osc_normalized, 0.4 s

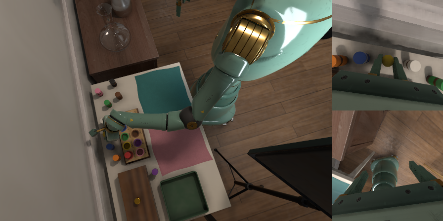R 391 -128 961, 0 0 -100, 0 -100 0, 110. L 400 659 866, 35 35 -87, 70 -71 -1, 28. Base. Camera 81 637 1738, 13 -25 -96, -88 -48 0

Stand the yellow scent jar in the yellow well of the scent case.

[0.000, 0.000, 0.000, 0.000, 0.000, 0.000, -1.00, -0.013, -0.001, 0.210, 0.000, 0.000, 0.000, 0.64, 0.000, 0.000, 0.000]
